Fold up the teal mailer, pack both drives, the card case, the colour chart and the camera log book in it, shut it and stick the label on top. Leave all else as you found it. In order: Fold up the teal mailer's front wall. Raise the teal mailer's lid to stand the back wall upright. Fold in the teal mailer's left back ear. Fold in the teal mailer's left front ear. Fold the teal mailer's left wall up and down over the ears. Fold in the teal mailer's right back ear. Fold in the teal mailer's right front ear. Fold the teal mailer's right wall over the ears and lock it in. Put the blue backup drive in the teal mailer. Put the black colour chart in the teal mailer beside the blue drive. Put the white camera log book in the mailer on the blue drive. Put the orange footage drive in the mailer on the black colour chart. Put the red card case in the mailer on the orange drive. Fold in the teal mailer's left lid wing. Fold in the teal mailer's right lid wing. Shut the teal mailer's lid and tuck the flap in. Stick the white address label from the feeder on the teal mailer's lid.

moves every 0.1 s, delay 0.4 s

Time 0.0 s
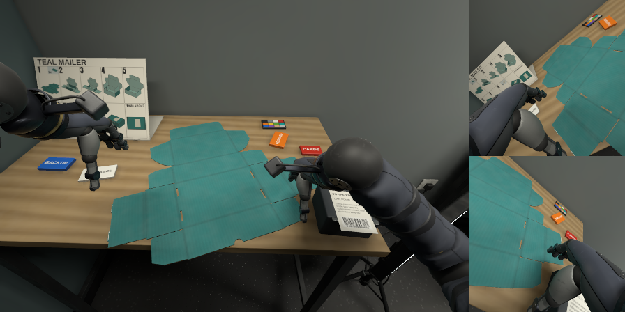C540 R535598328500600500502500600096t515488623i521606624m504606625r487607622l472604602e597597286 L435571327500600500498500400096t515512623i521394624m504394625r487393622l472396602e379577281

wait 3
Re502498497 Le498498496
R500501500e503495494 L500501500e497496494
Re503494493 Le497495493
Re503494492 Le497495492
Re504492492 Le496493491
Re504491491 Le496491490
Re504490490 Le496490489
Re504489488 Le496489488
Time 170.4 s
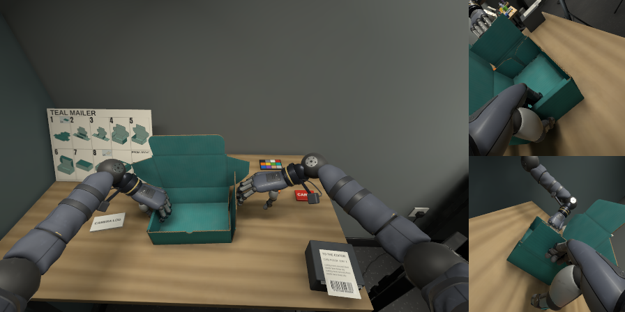C540 R512637353468595501405468499070t515506624i521591626m504590625r488591622l472594607e589601288 L432656352495600501400495508003t517459622i521440625m505442624r488443620l472443609e397604282

R486498503500500502500t501508499i500497499m500498499
R488500502500500502500t501516498i500493499m500496499
R489500502500500502500t500499500i500499500m500502500
R490502501500500502500
R491502501m500507501e497500502
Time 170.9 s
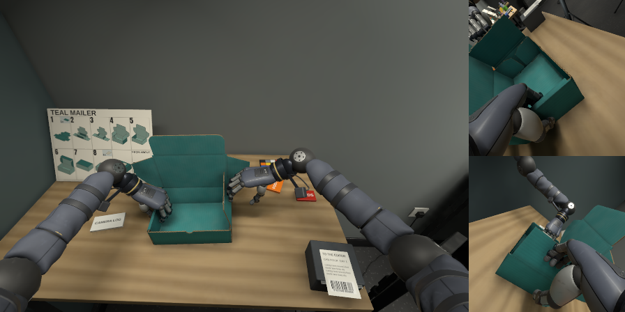C540 R503633354466594500406466498055t515512624i521583626m504580625r488582622l472584609e584601292 L432657353495600501400495508003t517459622i522440625m504441623r488443621l472443609e397604282

R491504501500500501500m500505501
R490506501500500501500t500499500m500504501
R490508501499500501500i500504500
R491509501
R492510501500500501500i500504500
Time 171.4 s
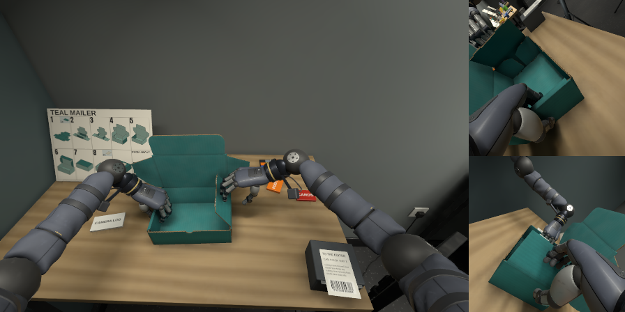C540 R498633354463593500407463498052t515513624i521579625m504581625r488582622l472584609e581601293 L432656353495600501400495508003t517459622i522440624m504442623r488443621l472443609e397604282

R492512501i500504500
R492514501
R492515501
R493515502i500499500m500502500
R495512502i500498500m500501500
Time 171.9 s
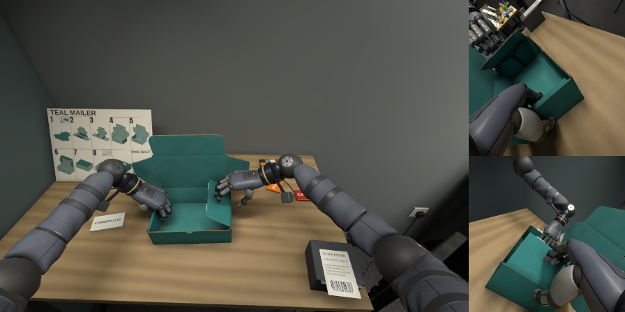C540 R494637354461592500408461498054t515512624i521581625m504582625r488582622l472584609e577603293 L432656353495600501400495508003t517459622i522440625m504442623r488443621l472443609e397604282

R497508502
R499505502
hold
Rm500500501
hold
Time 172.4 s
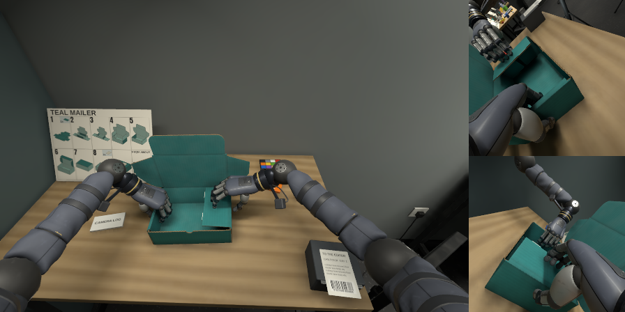C540 R491642354461592500408461498055t515512624i521582625m504583625r488582622l472584609e574605292 L432656353495600501400495508003t517459622i522440625m504441623r488443621l472443609e397604282

Rm500499501
R499503501500500498500
R499505501
R499506501499500497500
R498506501499500496500m500499500
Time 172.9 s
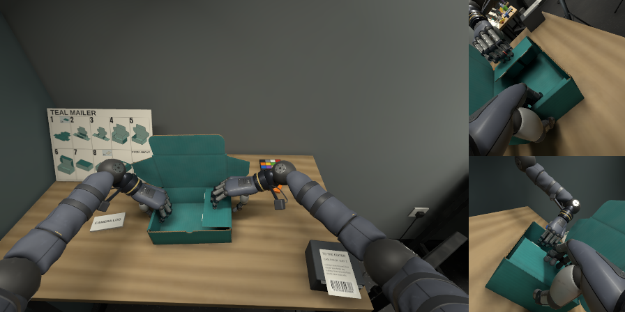C540 R491643354461592500408461498055t515512624i521582625m504582626r488582622l472584609e573605292 L432656353495600501400495508003t517459622i522440625m504441623r488443621l472443609e397604282

R497506501500500495500
R497507502500500495500m500499499
R498507502500500495500
R498507502500500496500
R498507502500500496500
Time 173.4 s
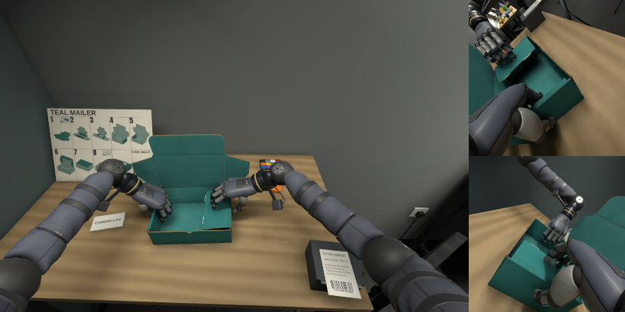C540 R490645354465594500406465498054t515512624i521582625m504582626r488582622l472584609e573605293 L432656353495600501400495508003t517459622i522440625m504441623r488443621l472443609e397604282

R498507502500500496500
R499507502500500496500
R500507502500500496500m500499501
R500507502500500496500
R499507502500500496500
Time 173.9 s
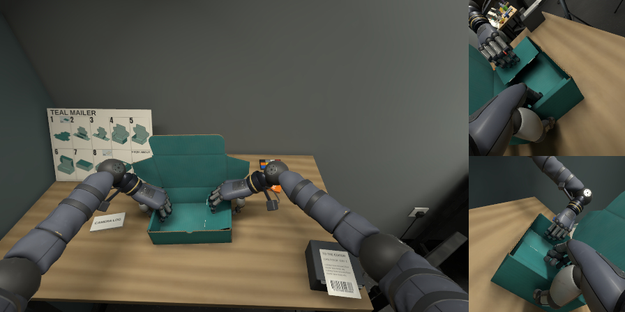C540 R490648354473596500404473498054t515512624i521582625m504581625r488582622l472584609e571604294 L432656353495600501400495508003t517459622i522440625m504441623r488443621l472443609e397604282

R498508502499500496500
hold
Ri500499500
R500502501500500499500
hold
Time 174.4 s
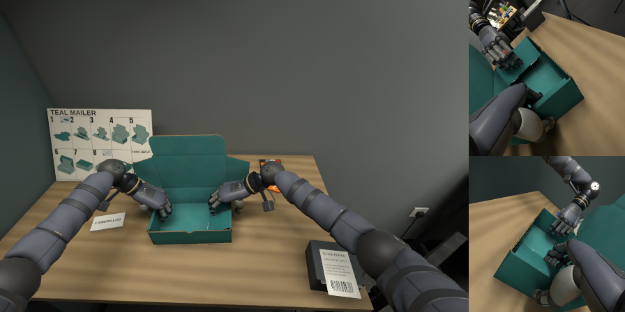C540 R490650354479598500402479498054t515512624i521582625m504582626r488582622l472584609e570603295 L432656353495600501400495508003t517459622i522440625m504441623r488443621l472443609e397604282

Rt500503500r500497500l500496500
R501503502500500499500t500511500m500499500r500489500l500488500
R503504502500500498500t500512500i501500500r500488500l500488500
R504505502500500497500t500503500i500497500m500498500r500499500l500499500
R505505503500500496500t500504499i500496500m500498499r500499499
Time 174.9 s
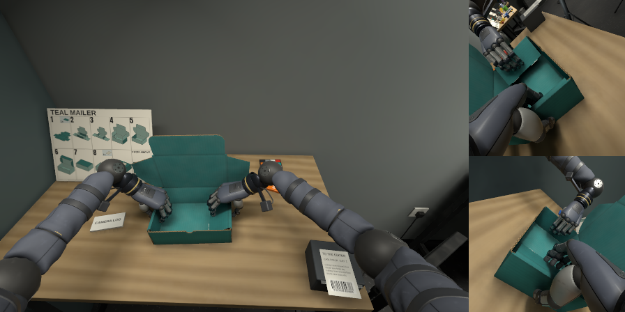C540 R489651354481598500402481498054t515512624i521582625m504582626r488582622l472584609e569602296 L432656353495600501400495508003t517459622i522440625m504441623r488443621l472443609e397604282

R505505503499500496500t501505499i499494500m500496499r500497499l500502500
R504504503499500497500m500496499r500498499
R503503503t500504500i500495500m500496500l500497500
R500501502500500500500t500503500i500495500m500496500r500499500l500498500 L500501502500500500500
Rt500503500i500495499m500496500l500498500
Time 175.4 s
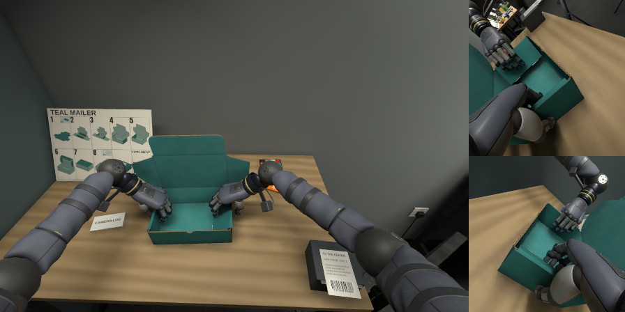C540 R491653354486599500401486497045t515520624i521580625m504580625r488577622l472577609e569602296 L432656353495600501400495508003t517459622i522440625m504441623r488443621l472443609e397604282

Rt500503499i500495499m500496500l500497500
Rt500506499i500495499m500496500r500499500
Rt500507499i500495500
R500500500t501508498i500495499m500496499r500499500
R500501500t501510498i500494499m500496499r500499500l501498500
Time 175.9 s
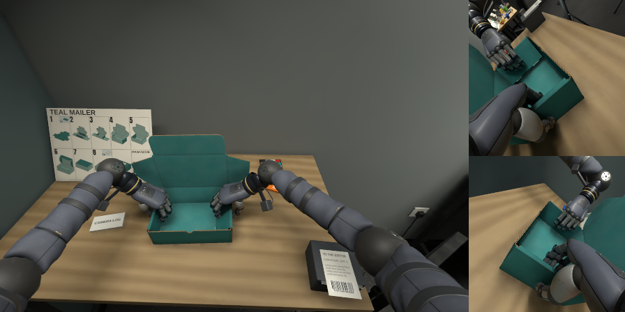C540 R492653354487599500401487497037t515524624i521576625m504576625r488575622l472574609e569601296 L432656352495600500400495508003t517458622i522440625m504441624r488443621l472443609e397603281

R501502499500500498500t501511498i500493499m500495499r500498500
R502503498500500496500t501511497
R503504498500500494500t501512497i500493499m500496499r500498500l500499500
R502504498500500495500t502512497i500493499m500495499r500498500l500498500
R502504499500500496500i500493499
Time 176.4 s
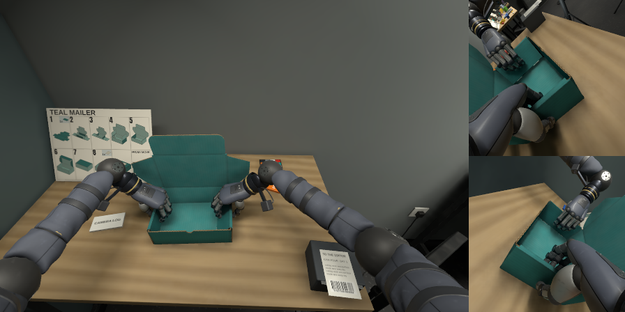C540 R492654354487599500401487497031t515526623i521572625m504573625r488574622l472571609e569601296 L432656353495600501400495508003t517458622i522440625m504441624r488443621l472443609e397603282

Rt502510497i499492498m500495499r500498500l500498500
Rt502511497i499491498r500498500l500498500
R501503499499500499500t502512497i500490498m500494499r500498500
Rt502513496i500490498r500497499
Rt503515495i500489497m501493498l500499500
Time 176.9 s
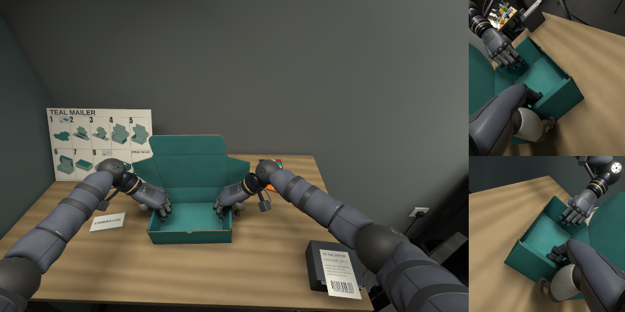C540 R494655353496600500400496498020t515534622i521569625m504569624r488571622l473568609e569600297 L432656353495600501400495508003t517458622i522440625m504441624r488443621l472443609e397603282

Rt503516495i500488497m501493498r500498500l500498500
R501503500t503517494i500487497m501492498
Rt503519494r500498500
Rt503520492i499486496r500497499
Rt503522492i499485496m500491497l500499500
Rt503523491i499484496m500490497
Rt504524490i499484495
hold
Rt504526489i500483495
Rt504527488m500490496
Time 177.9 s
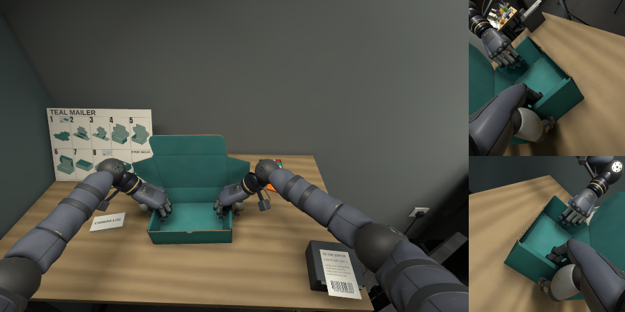C540 R494654353496600500400496497018t515534623i521567625m504567625r488567621l472564609e569600297 L432656353495600501400495508003t517458622i522440625m504441624r488442621l472443609e397603282

Rt504528487i500482494m500489496
hold
R501503499500500500500t505530486i499481493m501489496r500497499
R501503500500500501500
R502502500500500503500t505531485i499480493m501488496
R502501500500500504500
R501500500500500504500t505533483i499478492m500487495r500497500l500499500
Rt505533483i499478492m500487495l500498500
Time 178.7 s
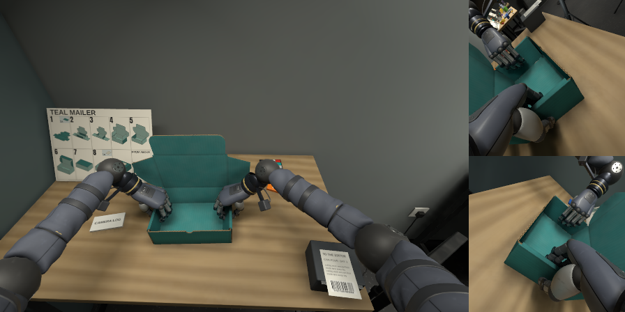C540 R494654353496600500400496497017t515534623i521566625m504567625r488567621l472564609e569600297 L432656353495600501400495508003t517458622i522440625m504441624r488442621l472443609e397603282

R499500500500500502500t505534483i499478492m501487495r500496499
Rt506534482i499478492r500496499l500498500
Rt506535481m501488495r500496499l500498500
R498499500t505534481i499480492m500489496l500497500
Ri499481492m500490496r500498500
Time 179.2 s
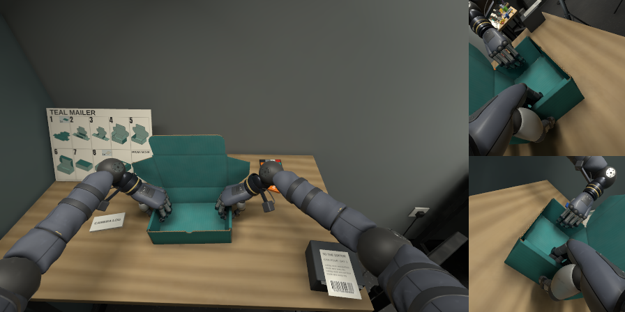C540 R494654353490600500401490497012t515537622i521563625m503564624r488565621l472563609e570601296 L432656353495600501400495508003t517458622i522440625m504441624r488443621l472443609e397603282

Rm500490496l501497499
Rr500498500
Rr500497500
hold
hold
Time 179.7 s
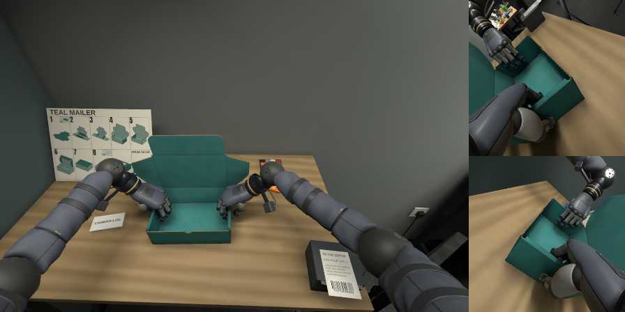C540 R495655353490599500401490497003t516541622i523559624m504559623r488561620l472561609e571602295 L432656353495600501400495508003t517459622i522440625m504441624r488443621l472443609e397603282

Rm501491496r501496499l500499500
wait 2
R498500500t502522489i498488495m500494497r500497499 L501500500t502477489i499514495m500506498r500503499
R499500499t500506498i499497499m500499499r500499500l500499500 L500498500t500494498i500503499m500502499r500501500
R500501498t500499500i500501500m500501500r500501500l500501500 L499496501t500501500i500499500m500499500r500499500l500499500
Rt500498500i501502500m500502500r500503500l500503500 L498495501t500502500i500498500m500498500r500497500l500497500
R501502499t500497500i501503500m500503500r500504500 L498496500t500503500i500497500m500497500r500496500l500496500
Rt500493500i500505500m500506500r500506500l500508500 Lt500507500i500495500m500495500r500494500l500492500
Rt499485502i499513501m499511501r500510500l500510500 Lt499515501i499488500m500487500r500489500l498486500
Ri498514500m499510501l500510500 Lt499514502i499490500m500489501r500490500l499487500
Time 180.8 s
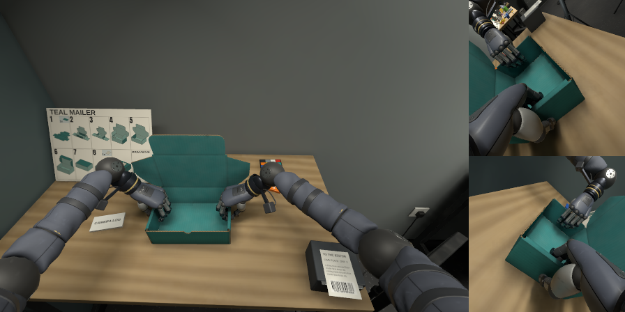C540 R494655353489599500401489497006t517539622i523560625m505560624r488560621l473561609e571602295 L431655353495600501400495508007t517461622i522438625m504440624r488441621l472442609e397603281

Rt499490502i498506501m499505501r500506501l500507500 Lt498510502i499496500m500495501l501492500
Lt499505501
Ri499497500 Lm500501500r500499500l501499500
hold
hold
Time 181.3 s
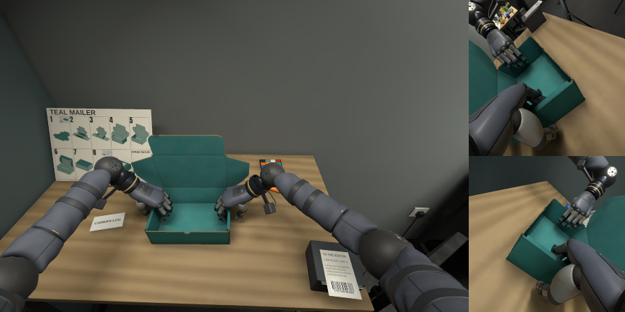C540 R495655352489599500401489497033t516525624i522574625m504572625r488571621l473573609e571602295 L431655353495600501400495508033t516475624i521427625m504427625r488429621l471427609e396603281

Rm500501500
R501499499
R501499498 L500499499
hold
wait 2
R499494499500501499500t500491500i500509500m500508500r500509500l500508500 L500495499t500509500i500491500m500491500r500491500l500493500
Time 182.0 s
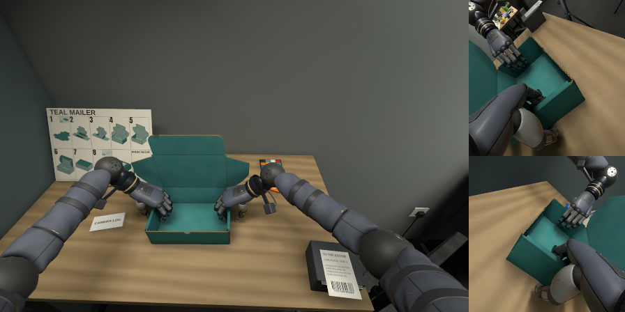C540 R495655352489599500401489497036t515522624i521572625m504572625r488573622l473575609e571602294 L431655353495600501400495508035t515478624i521428625m504428625r488427621l472425609e396603281

R499487499t500483500i500517500m500516500r500515500l500514500 L501488498500499499500t500518500i500483500m500483500r500484501l500486500
R500479498500502499500t500476500i500524500m500522500r500519501l500518498 L501479498500498498500t500520500i500480500m500481500r500482501l500484499
R501474498500503498500m500518500r500518500l500513497 L500474498500497498500r500487500
R500471498500504498500l500509497 L500471499500496498500
R499471497499504498500r500506499 L500471498499496498500l500497499
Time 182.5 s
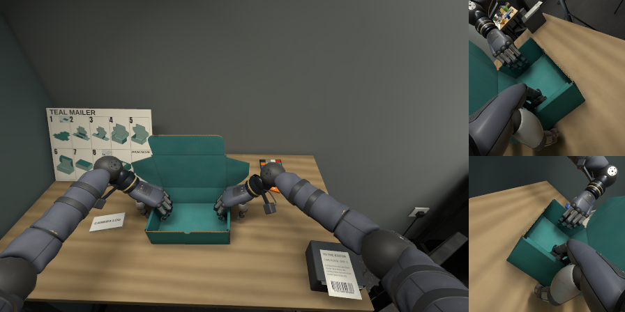C540 R495653352490600500401490498044t515517625i521577625m504577625r488577622l473580609e572602294 L431653352495600501400495508044t515482624i521424625m504423625r488423621l472421609e396603281

R499476498499504498500t500499500 L499476498499495498500
R501483498500505498500e508490503 L499482498500494498500
R505490497500507498500 L496489497500493499500
R510495497500508498500 L491493496500492500500
R518499496499511498500 L483496495500490500500
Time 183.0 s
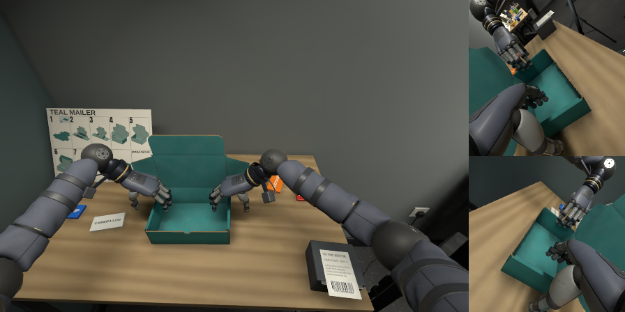C540 R495639351493600500400493504087t515496625i521598625m504598625r488598622l473596606e576597296 L431639351499600500400499501078t515500624i521407625m504407625r488406622l472407608e392600280

R526500496499513499500 L475497495500487500500
R532499495499515499500 L469497495500485500500
R535498495500516498500 L466498494500484500500
R537498495500517498500 L465498493500483500500
R537498496499518499500 L465499493500483500500
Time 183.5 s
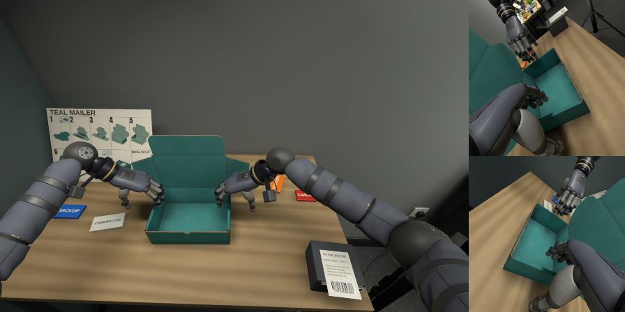C540 R501636349497600500402497520087t515496625i521598625m504598625r488599622l473596606e583595295 L426634349500600500401500485078t515500624i521407625m504407625r488406622l472405607e387599275

R535499498499517499500 L466500494500484500500
R532500499500516499500 L467501495500485500500
R529501501500516500500 L469501494500485500500
R527502504499516500500 L471502494500485500500
R527503511499516500500 L471503493500484500500
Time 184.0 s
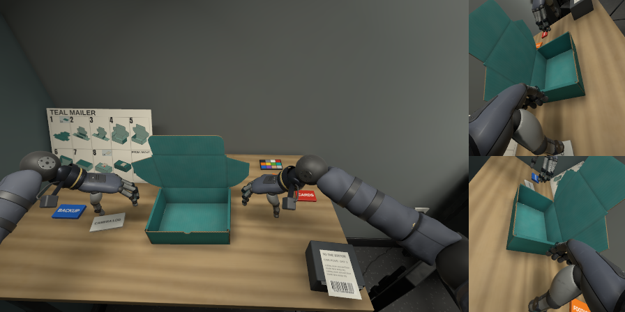C540 R520635347499600500413499550087t515496625i521598625m504598625r488599622l473596606e599595285 L407633346500600500410500456078t515500624i521407625m504407625r488406622l472405607e377596263

R527504517500516499500 L469504493500484500500
R526505521500516499500 L468506493500484500500e489488480
R525506524500516500500 L468508493500483500500
R522507526500516500500e498499504 L469508492500483501500
R519507526500515500500 L470507491500483501500
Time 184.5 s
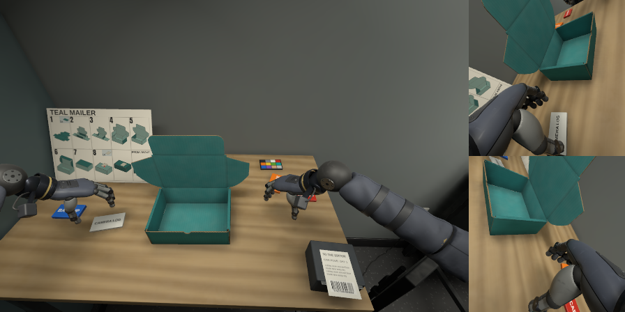C540 R535636350499600499432500573087t515496625i521598625m504598625r488599622l473596606e608594278 L391634343501600500427500432078t515500624i521407625m504407625r488406622l472405607e371593252

R514506525501514499500 L470507491500483500500
R510506525501514499500 L469508492500483500500
R504507526500513500500 L470509492500484501500
R501507527500513500500 L471508493500485500500
R499508530501513499500 L474508494500486500500
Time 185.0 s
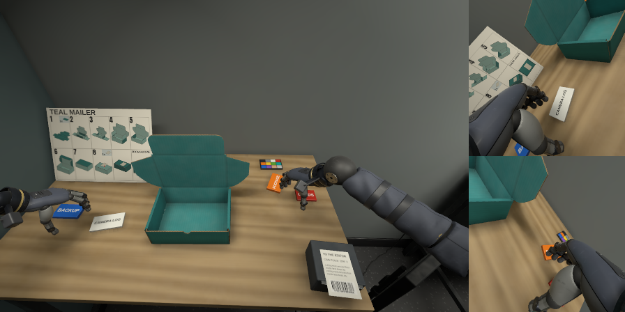C540 R547639363499600499456501590087t515496625i521598625m504598625r488599622l473596606e608593278 L374638339500600500452500412078t515500624i521407625m504407625r488406622l472405607e366587241

R499509532501513499500 L476507494500487501500
R498510532500513500500 L478507494499488501500
R498509532500513500500 L481507495499489500500
R498508529501511499500 L484506496500491500500
R498506525501509499500 L487506496500493500500
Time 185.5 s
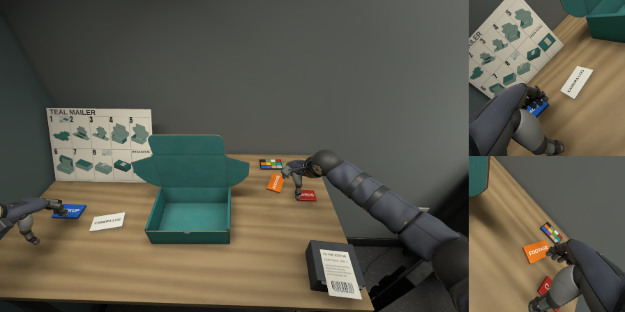C540 R549643378500600499479501598087t515496625i521598625m504598625r488599622l473596606e598595286 L359642335500600500479501402078t515500624i521407625m504407625r488406622l472405607e365584235

R499505518501506500500 L491504497500495500500
R500503512501504500500 L494502498
L497501499500499501500
hold
R500500500 L501500499500500500500
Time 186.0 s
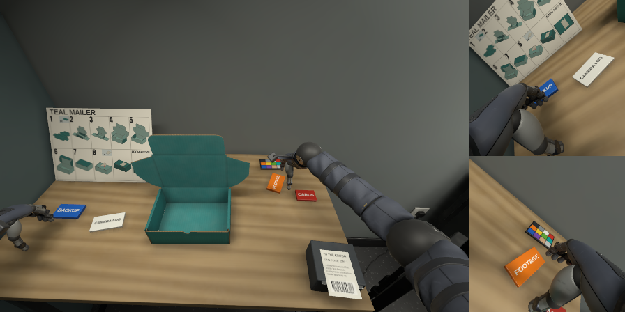C540 R548647394500600499500501600087t515496625i521598625m504598625r488599622l473596606e583595295 L350646332501600500496500400078t515500624i521407625m504407625r488406622l472405607e365584233

hold
hold
B501500500
B509500500
B524500500
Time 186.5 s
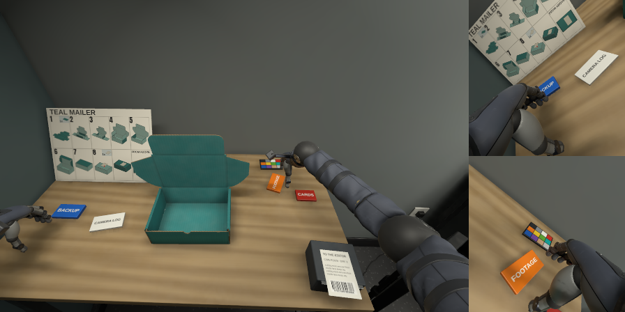C540 R548648396500600500502500600087t515496625i521598625m504598625r488599622l473596606e579594297 L348646332500600500497500400078t515500624i521407625m504407625r488406622l472405607e364584232

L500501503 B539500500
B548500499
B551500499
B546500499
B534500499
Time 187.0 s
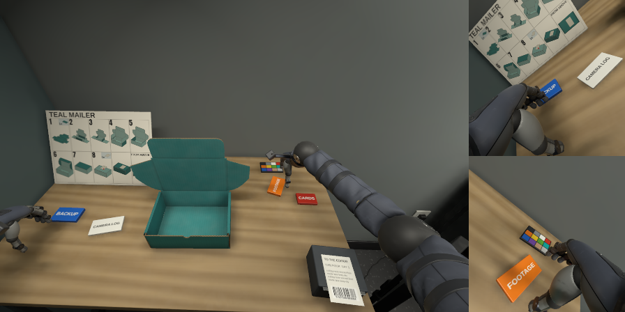C540 R548647397500600501502499600087t515496625i521598625m504598625r488599622l473596606e579594298 L349646333500600501497501400078t515500624i521407625m504407625r488406622l472405607e365585233

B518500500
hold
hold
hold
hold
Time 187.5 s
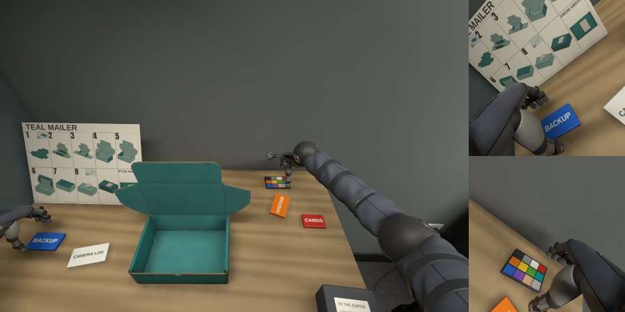C540 R548649395500600499502501600087t515496625i521598625m504598625r488599622l473596606e579594295 L349647331500600499497499400078t515500624i521407625m504407625r488406622l472405607e365584230

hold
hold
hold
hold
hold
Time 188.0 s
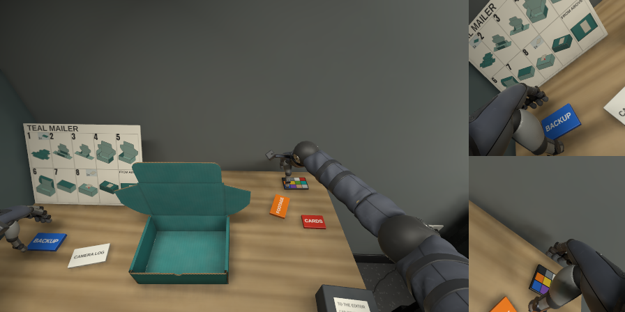C540 R548648396500600500502500600087t515496625i521598625m504598625r488599622l473596606e579594297 L348646332500600500497500400078t515500624i521407625m504407625r488406622l472405607e365584232

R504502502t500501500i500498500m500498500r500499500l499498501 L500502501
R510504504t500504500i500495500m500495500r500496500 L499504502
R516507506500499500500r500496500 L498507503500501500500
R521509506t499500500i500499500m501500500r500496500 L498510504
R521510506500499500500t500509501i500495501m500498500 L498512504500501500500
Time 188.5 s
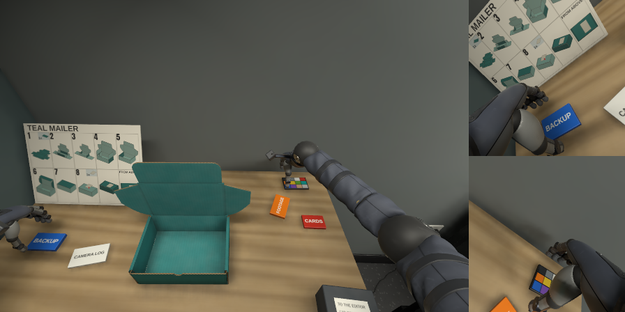C540 R548648396500600500502500600087t515496625i521598625m504598625r488599622l473596606e579594298 L348646332500600500497500400078t515500624i521407625m504407625r488406622l472405607e365584233

R519511506t500502500i500499500m500499500 L498512504
R512511504500499500500t500508500i500495500m500497500 L499512502
R507511501t500515500i500492500m500495500 L500511501
R502510500t500497499i500502500m501500500 L501511501
R501511499m500502500 L500512500
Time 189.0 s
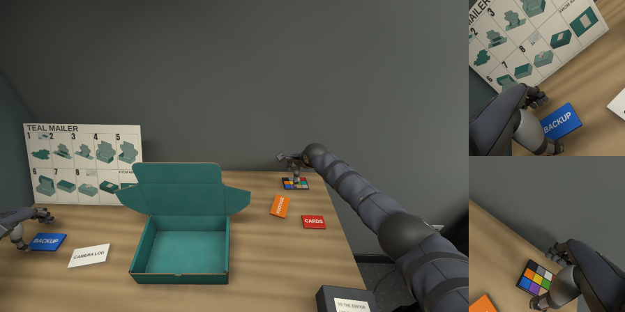C540 R557652399500600499500501600075t515502625i521591626m504594625r488594622l472595607e579593298 L347651334500600500496500400078t515500624i521407625m504407625r488406622l472405607e366588235

R500511499m500503500 L500512500
R501510500 L500512500
R501507500 L500509500
R500504500 L500506500
hold
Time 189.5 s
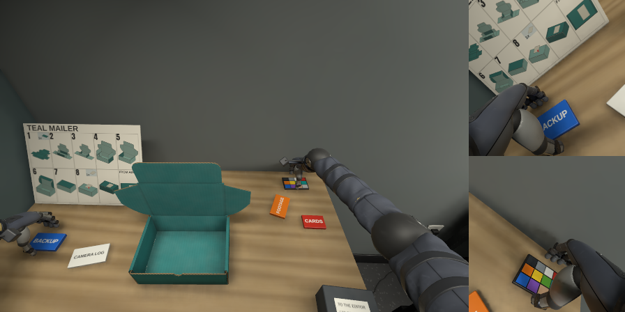C540 R560659399500600499500501600073t515503624i521591626m504592625r488594622l472595607e576593299 L347657335500600500496500400078t515500624i521407625m504407625r488406622l472405607e368592237

hold
hold
hold
hold
R501501500 Lm500499500
hold
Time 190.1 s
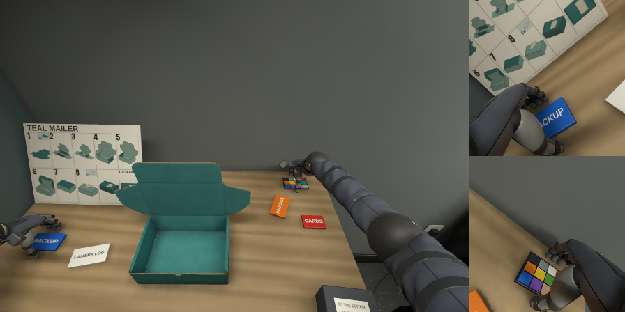C540 R560661400500600500500500600076t515501624i521592626m504593625r488594622l472595607e574594299 L347661335500600500496500400078t515500624i521407625m504407625r488406622l472405607e370595238

R501501500500500500500
hold
Lm501499501
hold
Rt500507500i500496500m500495500r500496500l500496502 Lt500494500i500506500m500505500r500504500l500504502
Lm500505500
Ri500496500r500496500l500496501 Li500506500r500505500
Rt500506500i500496500m500495500r500496500l500493501 Lt500495500i500506500m500505500r500505500l500507501
Rt500505500i500496500m500495500r500495500 Lt500495500i500506500m500505500r500505500
Rt500505500i500495500m500495500r500495500l500494500 Lt500495500i500506500m500505500r500505500l500505500
Rt500499500i500501500m500495500r500495500l500496500 Lt500495500i500505500m500505500r500505500l500504500
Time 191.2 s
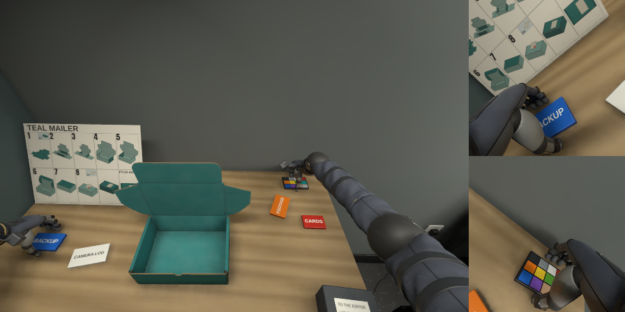C540 R560661400500600500500500600068t515507624i521589626m504590625r488590622l472591609e574594299 L347661335500600500496500400069t515495624i521412625m504410625r488410622l472409609e370595238

Ri500501500r499500500l500496500 Lt500495500i500505500m500505500r500505500l500504500
Rt500506500i500498500m499500500l500501500 Lt500501500i500505500m500505500r500505500l500505500
Rt500515499i500493500m500499500r500499500 Lt500501500i500500501m500505500r500505500l500504500
Rt501522498i500489500m500497500 Li500499500m500505500r500505500l500504500
Rt501521498i500488500m500495500r501497500 Lm500505500r500505500l500504500
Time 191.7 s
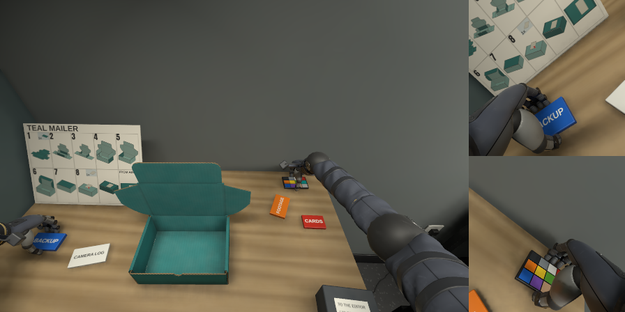C540 R560661400500600500500500600062t515508624i521586625m504585625r488584622l472582609e574594299 L347661335500600500496500400056t515489624i521420625m504416625r488418622l472417609e370595238

Ri500487499m500493499l500499500 Lm500505500r500499500l500504500
Rt500520497 Lt500494500i500503500m500501500r500501500l500501500
Lt500485499i500507499m500502499r500502499
Lt501478498i500511499m500504499
Lt500478497i500510499r500503499
